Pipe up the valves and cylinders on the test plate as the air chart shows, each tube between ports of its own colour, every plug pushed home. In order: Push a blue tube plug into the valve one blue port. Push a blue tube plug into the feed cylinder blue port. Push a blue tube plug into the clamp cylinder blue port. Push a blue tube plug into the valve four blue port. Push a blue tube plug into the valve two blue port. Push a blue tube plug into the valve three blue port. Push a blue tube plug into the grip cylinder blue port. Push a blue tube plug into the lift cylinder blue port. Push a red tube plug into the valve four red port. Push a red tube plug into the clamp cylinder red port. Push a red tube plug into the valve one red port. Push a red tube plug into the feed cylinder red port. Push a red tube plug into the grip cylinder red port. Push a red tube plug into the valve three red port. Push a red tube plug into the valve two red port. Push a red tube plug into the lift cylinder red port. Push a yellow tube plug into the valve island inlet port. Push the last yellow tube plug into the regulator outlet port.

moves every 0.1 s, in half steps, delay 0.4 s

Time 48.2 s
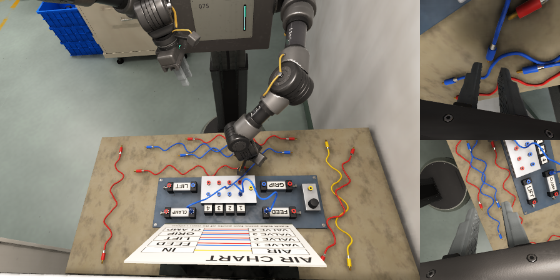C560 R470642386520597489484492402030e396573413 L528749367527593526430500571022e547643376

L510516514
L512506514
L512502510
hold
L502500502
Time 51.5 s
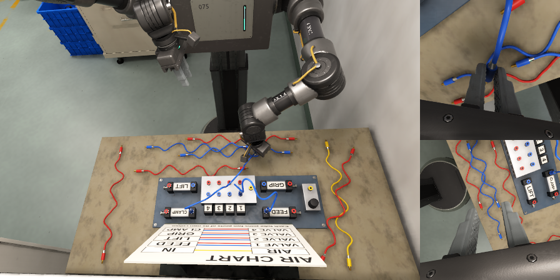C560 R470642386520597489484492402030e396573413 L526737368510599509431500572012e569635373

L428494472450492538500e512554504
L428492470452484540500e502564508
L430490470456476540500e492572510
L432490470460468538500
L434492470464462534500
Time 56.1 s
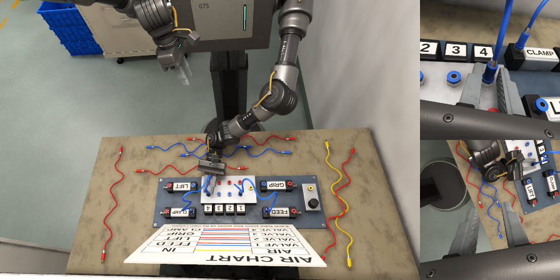C560 R470642387520597488484492402030e396573413 L474745328478541411403500524026e543670384

L518476572
L524472588502502498500
L528478590508510494500
L530486582514518488500
L526498558522532482500
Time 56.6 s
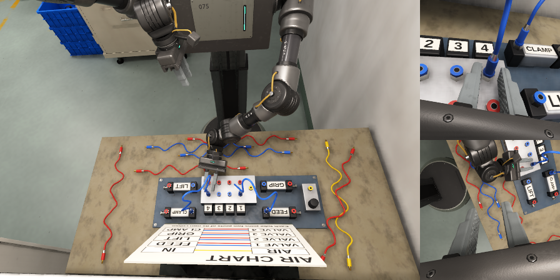C560 R470642386520597489484492402030e396573413 L475744333478541412403500524022e545669383

L522506538528544476500
L520506524530550472500
L520500522528550470500
L524492524524552468500
L526488528520552466500e512424484
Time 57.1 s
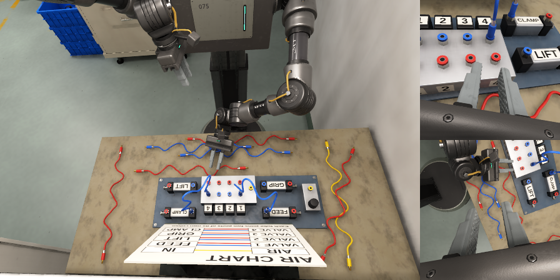C560 R470642386520597488484492402030e396573413 L482740354470552420407504537022e558665379

L532488530518550462500
L536488534518548460500
L538488536518546456500
L542488536516542452500
L544488538516538450500
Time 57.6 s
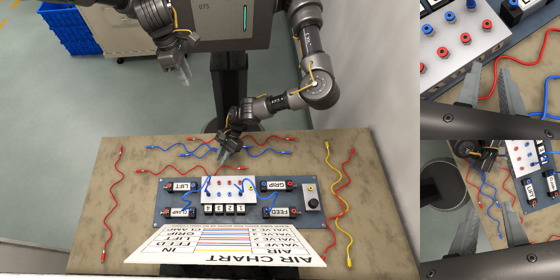C560 R470642386520597489484492402030e396573413 L488739360459577451436514576022e569650375

L546490540518536448500
L550490544520530446500
L554492550520522442500
L552498554520514444500e412498518
L550506556520506448500e424526518
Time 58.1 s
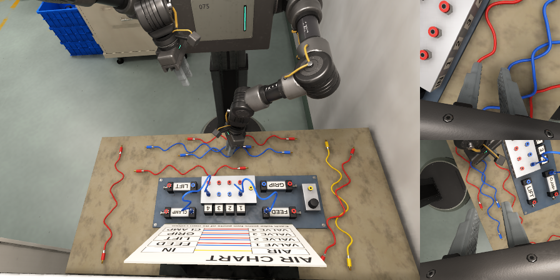C560 R470642386520597489484492402030e396573413 L498736370479595478478518596022e561632373

L542528546514502464500e448540512
L534548530506500482500
L524548516502500492500
L514536506
L506520502
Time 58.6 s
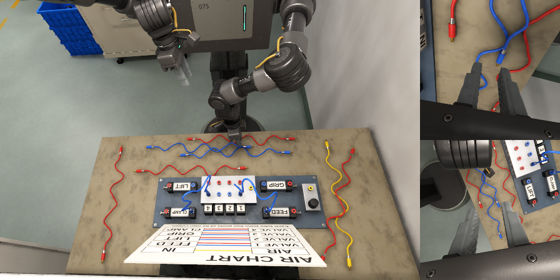C560 R470642386520597489484492402030e396573413 L511735383524597496501504600022e541629377

hold
L498500500
hold
L502502500
L508510498
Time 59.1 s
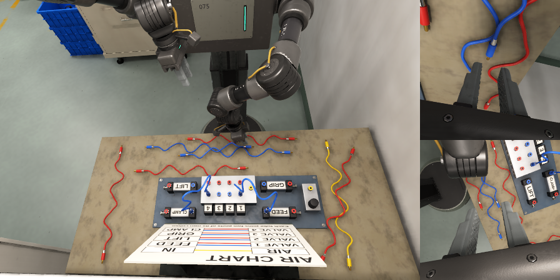C560 R470642386520597489484492402030e396573413 L517745387532595499502500600022e537638378

L512520498500502500500
L516534500500504498500
L522544502500504498500e514544500
L518546502500504498500e518554502
L514546500500504498500
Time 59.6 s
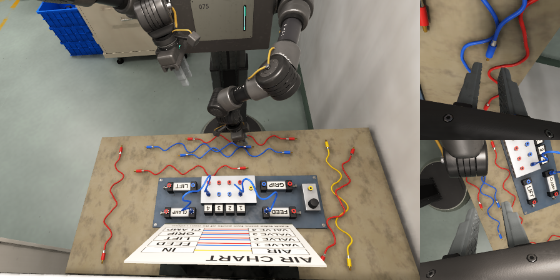C560 R470642386520597488484492402030e396573413 L517746387532595499502501600022e538639378

L508540498
L500532498500502500500
L492518498
L490510502
L492504502
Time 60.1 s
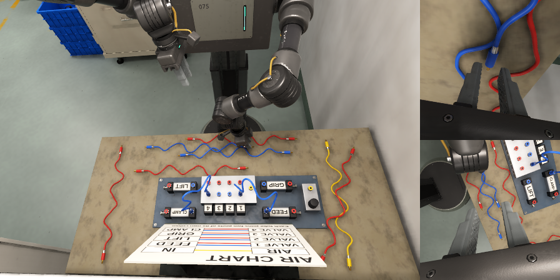C560 R470642386520597488484492402030e396573413 L521757387534594498505500600022e540649378

hold
L496504500502500500478
hold
hold
hold
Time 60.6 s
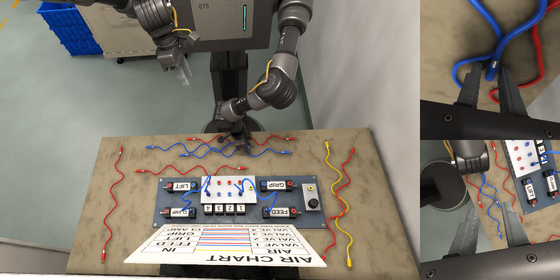C560 R470642386520597488484492402030e396573413 L521761387534594497506501600022e538653380

L500494500
L500480500
L502464500
L502452504
L500450504
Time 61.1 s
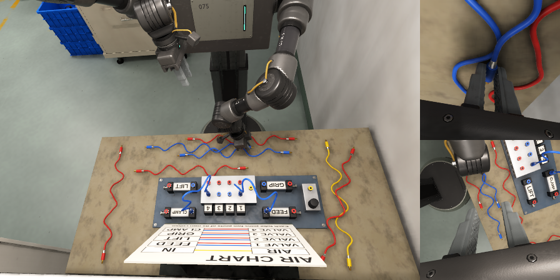C560 R470642386520597489484492402030e396573413 L520762387534594498506500600012e538653380

L500454502
L500468502
hold
hold
L500500500
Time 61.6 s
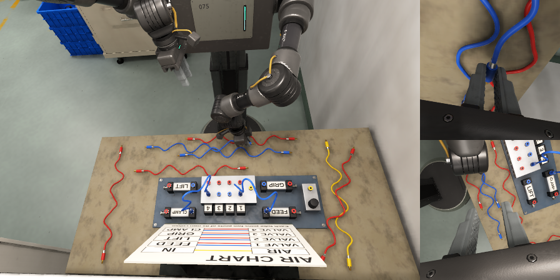C560 R470642386520597489484492402030e396573413 L520752387534594498506500600012e540646378

hold
L500486498500500502500
L500466496500500504500
L494452490498494514500
L484452480494486532500
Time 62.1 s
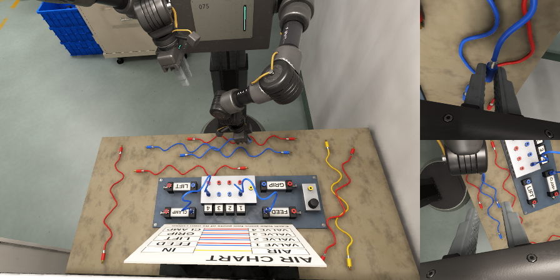C560 R470642386520597489484492402030e396573413 L520748388534594498506500600012e540643377

L476460470488480546500
L472468462484476552500
L470476456480472554500
L470484456478470552500
L470490456474468550500
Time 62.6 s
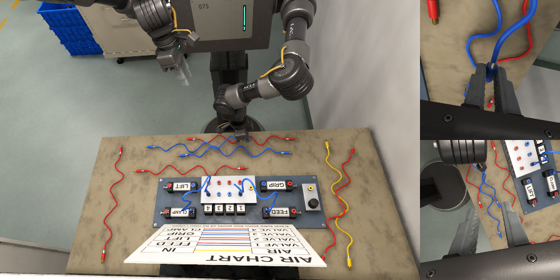C560 R470642386520597488484492402030e396573413 L518740385523597497501503600012e549635375

L472494456472466546500
L476496456470464544500
L476498456468460542500e548564516
L476498458468458538500e528568516
L476498458470454536500e514572516
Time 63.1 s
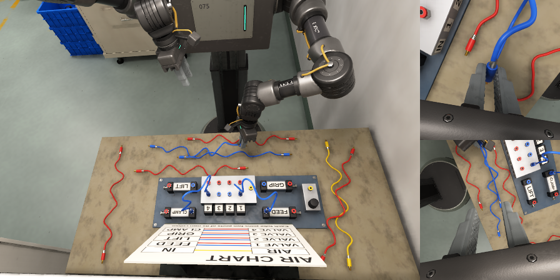C560 R470642386520597489484492402030e396573413 L511734374480596479472515595012e576637374

L478498458470452532500e498572516
L478500460470450530500
L478498462470450528500
L480496460472448528500
L480494456472448528500
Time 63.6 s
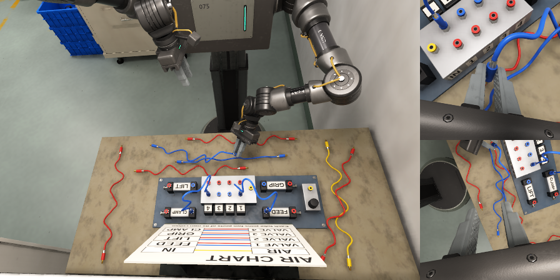C560 R470642386520597489484492402030e396573413 L504733362464575444433522571012e586653378

L482496454474448530500
L486502444478456528500
L492512426486468520500
L496520420494482512500
L498528424498492506500
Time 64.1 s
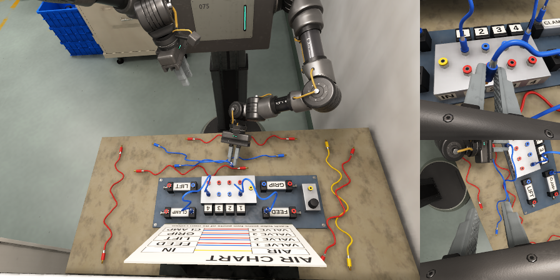C560 R470642386520597489484492402030e396573413 L499732351481549415405513529012e572663378

L500532442
L500530462
L498522480
L500510492
hold
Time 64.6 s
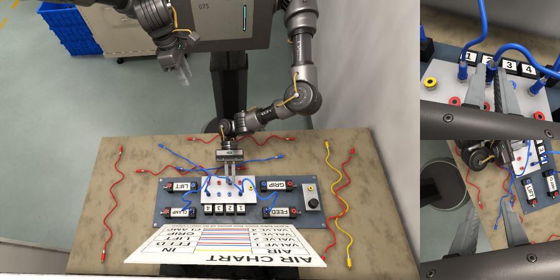C560 R470642386520597488484492402030e396573413 L497735332498537407400499502012e561668380

hold
L500500500
hold
hold
L492502504
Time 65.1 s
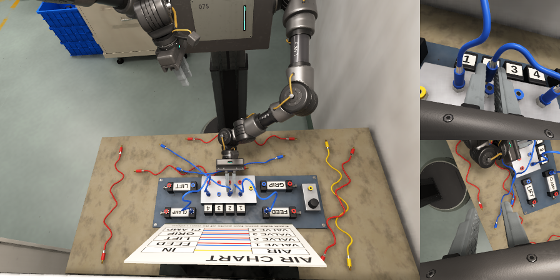C560 R470642386520597488484492402030e396573413 L497740327497537407400499503012e559670381

L486504508
L490508504
L496512498
L500514498
L500514502
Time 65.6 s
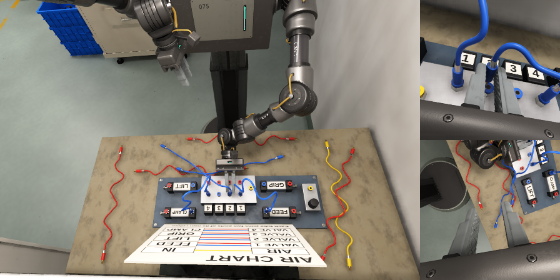C560 R470642386520597489484492402030e396573413 L496740327497537407400499503012e558670381

L502518504
L500520502
L500520502
L500520502
L500518502
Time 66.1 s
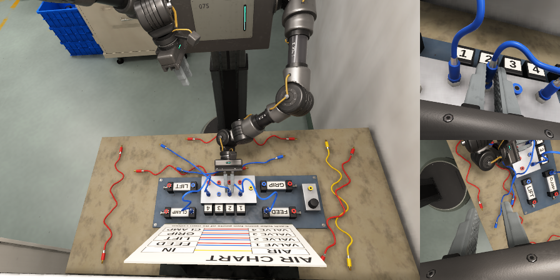C560 R470642386520597488484492402030e396573413 L496743327497536407400500503012e556672382

L500512502
L500506502
L498500502
L498496502
L498494502
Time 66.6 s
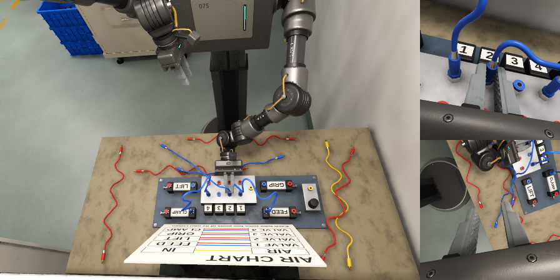C560 R470642387520597488484492402030e396573413 L496745327498535406400499502012e554673383

hold
hold
hold
R494522496500502496492 L498496502
R488548492500502492500e474532488 L498500502498500500518
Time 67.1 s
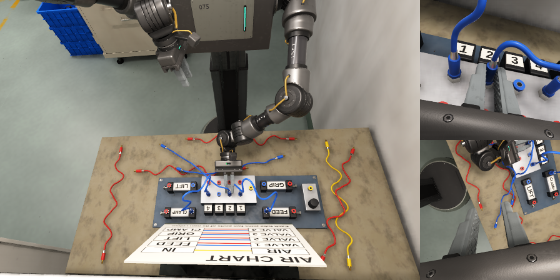C560 R470642386520597489484492402030e396573413 L496745327497537407400500503012e556673383

R480574486500504488500
R476588482498504484500 L498498506
R470602480498506482500 L500492528
R462606478500506484500 L502484552
R460608478502506490500 L504476578
R462608476502506500500e476570486 L508468594500502500500
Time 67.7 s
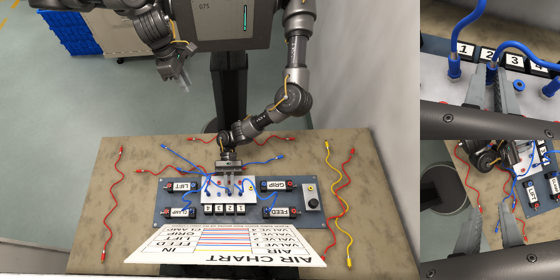C560 R468651384525596488482493402022e391579411 L496745327497537407400500503014e555673383

R464612470504506514500 L514448594502510498500
R468610464506508524500 L516428580502518498500
R474606460510508534500 L516410558504532494500
R474606460514508542500 L512400542506544490500e550384466
R476600464516510546500 L510400528508552484500e556366470
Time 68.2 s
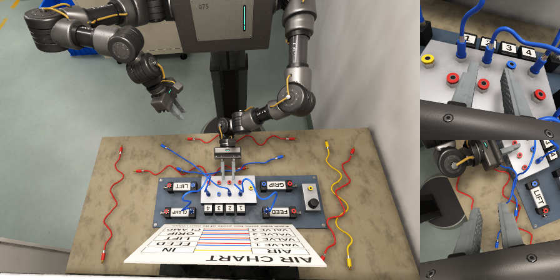C560 R458680378534593488476496403022e378603406 L496740343496537407400500504030e558671382

R478594472516512546500 L508412524510552480500e566372482
R482578480516512540500 L506426522508548480500e586416498
R488560484514512532500 L506442518506540482500e592466510
R490556486512510530500e598532472 L510446514506536482500e578468512
R486564484512510532500e610536476 L512436514508540478500e556422512
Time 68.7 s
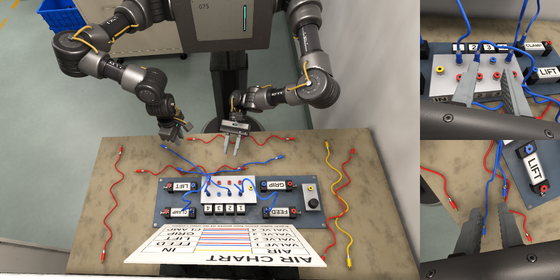C560 R451708368503600497470498405022e397614391 L498717358470543415406505535030e569647374

R480576482514510532500e614558482 L514426520510546474500
R482578482510508522500e584572490 L522416522512548472500
R486572488504504510500e540574498 L528412524514546472500
R488556494 L532406530514544470500
R490538498 L534398534514540470500
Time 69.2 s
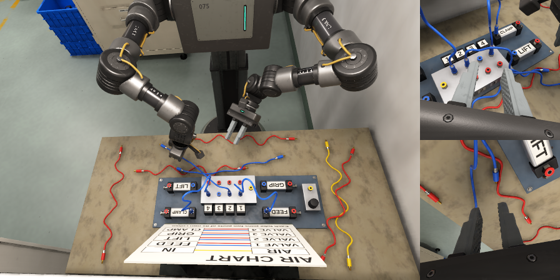C560 R447727364472595512461500408022e425624381 L501699363449555434429517568030e589629376

R496520500 L542398536516534468500
L548402534516528464500
L548406532516522462500e496396568
R500500500 L542416532518516462500e478406562
L534422532516510466500
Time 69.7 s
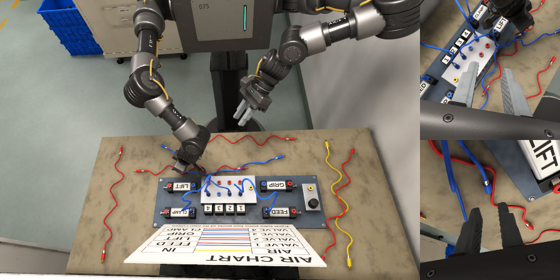C560 R443744361463591518457501410022e437640381 L508675370445575463467521592030e602596388

L526432526514506472500
L520444518510504478500
L514460512506504484500
L508476506504502492500
hold
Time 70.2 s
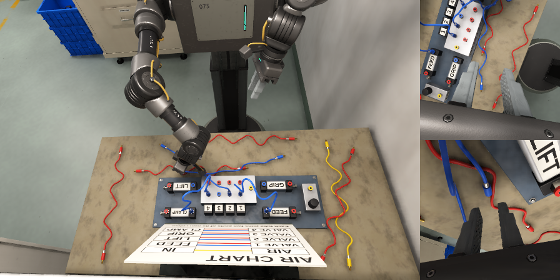C560 R443745361463591518457500410022e436641381 L520652379467593484490514599030e602571405

hold
hold
hold
hold
hold
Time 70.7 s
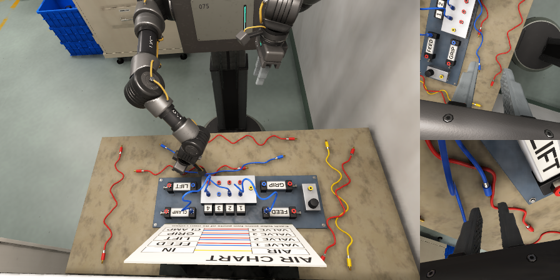C560 R443745361463591518457500410022e436641381 L523643382478597490494509599030e598564411

R498500500
hold
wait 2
R494510504498500494500
R488520506494502488500
R480534510490504482500
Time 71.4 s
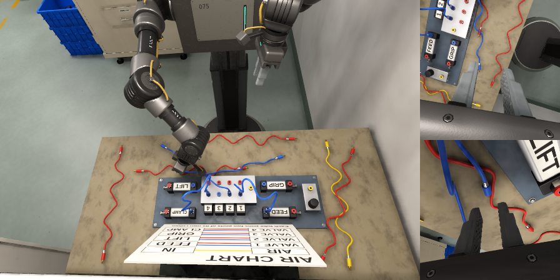C560 R443745361463591518457500410022e436641381 L523643382478597490494509599030e598564411

R478544512488506478500e412524512
R480548510488506476500e408538518
R486548508490506478500e422536522
R494542506492504484500e446538520
R500532502e472536516
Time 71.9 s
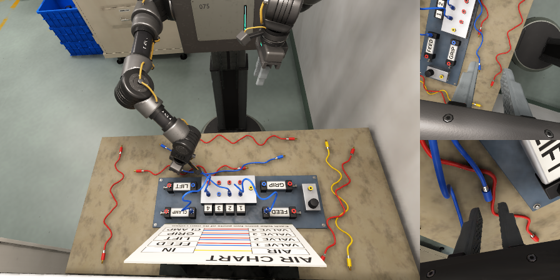C560 R440750362472595514456500410022e427642381 L524643382478597490494509599030e598564411

R506520498498500496500e494526506
R512508496e502510502
R510502496
hold
hold
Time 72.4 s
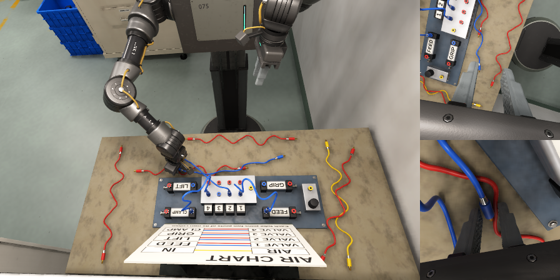C560 R437761364486599508452501412022e411652386 L523643382478597490494509599030e598564411

R500502500500500500478
hold
hold
hold
hold
hold
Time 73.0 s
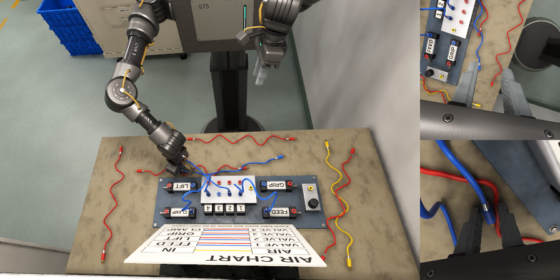C560 R439761363487599508452500412022e411653386 L523643382478597490494509599030e598564411

R502500502
R502488502
R502474502
R500456500
R502448500
R502450500
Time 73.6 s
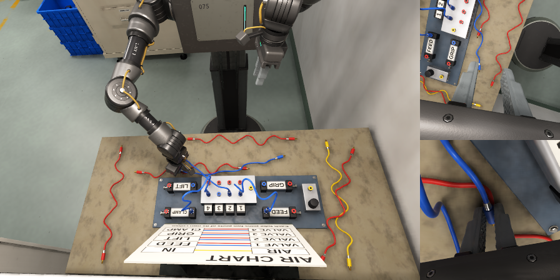C560 R439761363487599507452500412012e411653386 L523643382478597490494509599030e598564411

R500458500
R500474500
R500492500
hold
hold
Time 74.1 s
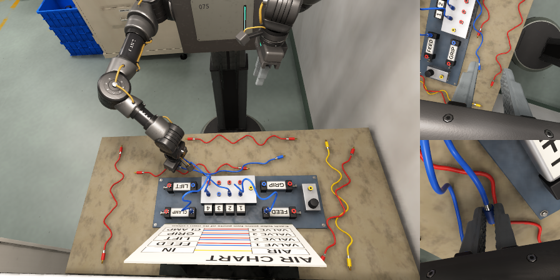C560 R439751363487599507452500412012e408645385 L523643382478597490494509599030e598564411

R502478502500498498500
R506458500496498492500
R514456494490496476500
R524462488482492460500
R534468482472492450500
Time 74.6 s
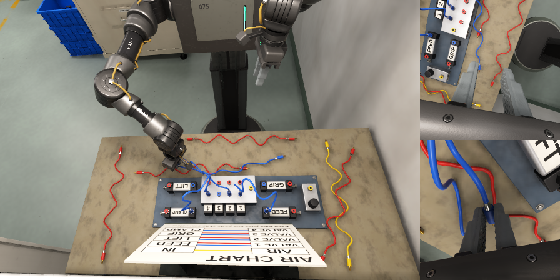C560 R439747363487599508452501412012e408643385 L523643382478597490494509599030e598564411

R540476480468494444500
R544486484464498444500
R548490486462502446500
R552492488460508448500
R554492488460514450500e448574568
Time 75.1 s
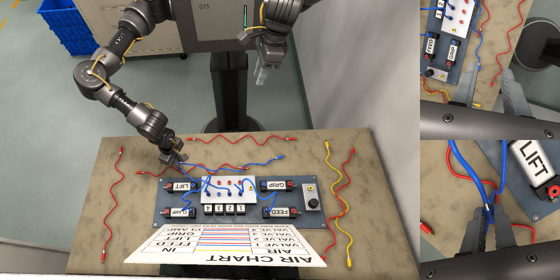C560 R444737361511599495457500410012e391638392 L524643382478597490494509599030e598564411

R556490490460522452500
R560488490462530456500
R562484488468540462500
R564480486472548466500
R560480480478554472500
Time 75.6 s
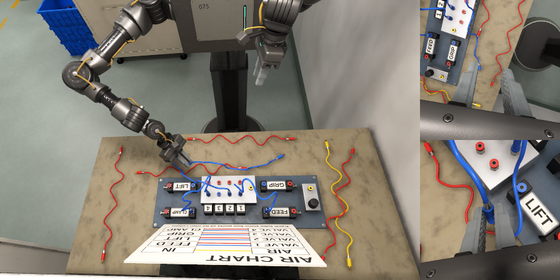C560 R457735357553576463452491413012e371653409 L523643382478597490494509599030e598564411

R552484474484560478500
R540496466492562482500e616612502
R530512460496562484500e634602498
R520524440500548490500
R514532422502530496500
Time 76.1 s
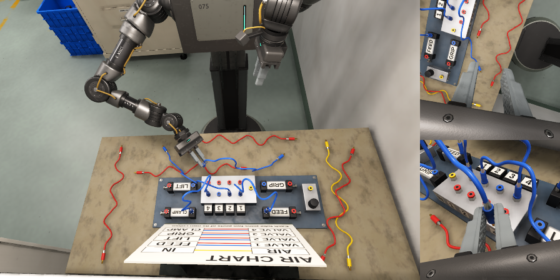C560 R474730353552543426421491439012e377680418 L523643382478597490494509599030e598564411

R510532418500516498500
R510534432
R508532454
R506524474
R504514490
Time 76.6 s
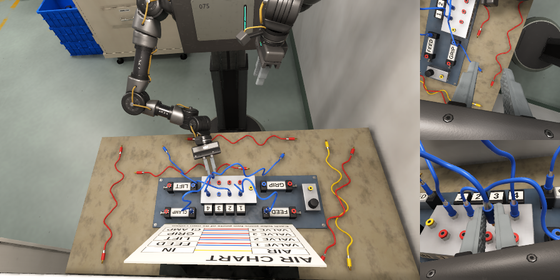C560 R481733338519537409402499479012e404699416 L524643382478597490494509599030e598564411

R504506498
R502502500
hold
hold
hold
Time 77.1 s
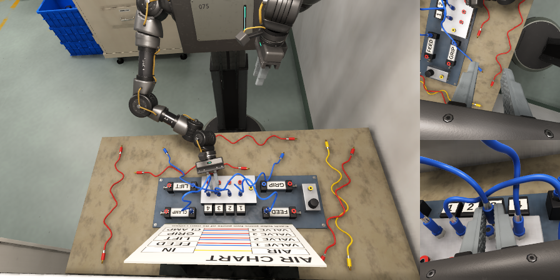C560 R483739327517536408402500482012e411700414 L523643382478597490494509599030e598564411

hold
R508504504
R516508506
R514510502
R506510494
R502512496
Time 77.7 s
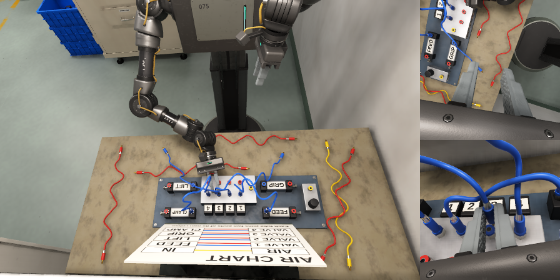C560 R483740327517536408402500482012e411700413 L523643382478597490494509599030e598564411

R502516500
R502520502
R502526502
R502528500
R500524502
